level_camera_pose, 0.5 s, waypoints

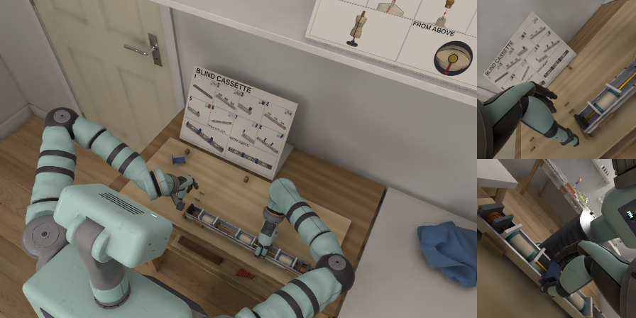R 85 1074 504, -2 100 1, -51 0 -86, 40, tips 12 13 104, 18 65 105, 3 66 105. L -161 1003 649, 1 100 -1, -51 0 -86, 59, tips 12 3 105, 16 -83 106, 3 -53 98. Base. Camera 1128, 0 78 62, 100 0 0
R521768376498600501449500414040t500500500i500500500m500500500 L460751412501600499449500414059t500500500i500500500m500500500 B500500500

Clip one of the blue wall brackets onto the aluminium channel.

R521769376498600501449500414026t502518497i499488498m500493499 L460751413501600500448501415081t500505500i502498500m500470508
